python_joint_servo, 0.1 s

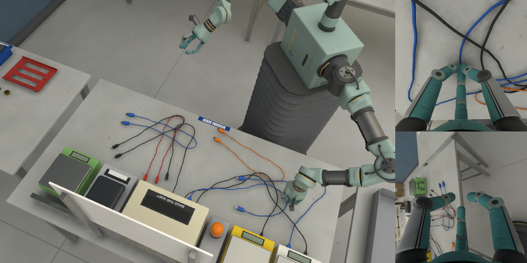R joints -64 110 45 135 47 -67 -73, 502 -334 224, 74 0 -67, -67 0 -74, 27, tips 0 -21 146, 19 11 147, -18 11 147. L joints 82 89 -121 117 85 -63 -139, 279 477 17, 2 0 -100, 98 -20 2, 0, tips 0 6 149, 7 -3 148, -6 -3 148. Torso joints 437. Base. Camera 877 785 1369, -21 -48 -85, -94 32 5
right.servo_j([-1.122, 1.928, 0.785, 2.355, 0.821, -1.163, -1.274])
right.gripper.move(0.027)
right.move_thumb(0.000, -0.021, 0.146)
right.move_index(0.019, 0.011, 0.147)
right.move_middle(-0.018, 0.011, 0.147)
left.servo_j([1.424, 1.545, -2.120, 2.037, 1.488, -1.104, -2.428])
left.gripper.move(0.000)
left.move_thumb(0.000, 0.006, 0.149)
left.move_index(0.007, -0.003, 0.148)
left.move_middle(-0.006, -0.003, 0.148)
torso.move(0.437)
base.move(0.000, 0.000, 0.000)

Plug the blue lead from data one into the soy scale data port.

right.servo_j([-1.121, 1.929, 0.785, 2.354, 0.822, -1.164, -1.274])
left.servo_j([1.373, 1.613, -2.146, 2.179, 1.358, -1.102, -2.314])
left.move_thumb(0.000, -0.002, 0.145)
left.move_index(-0.001, 0.000, 0.144)
left.move_middle(0.001, 0.001, 0.144)
